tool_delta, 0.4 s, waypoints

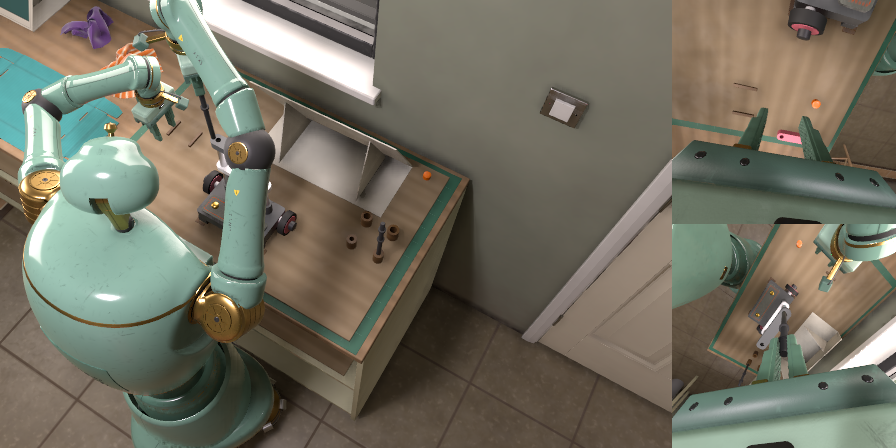R -286 977 870, -1 100 0, -32 0 95, 11. L -443 1266 982, 0 100 0, -52 0 -85, 44. Base. Camera 2248, 0 88 48, 100 0 0

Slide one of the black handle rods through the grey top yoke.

R491500510500501500489 L500500500 B500500500
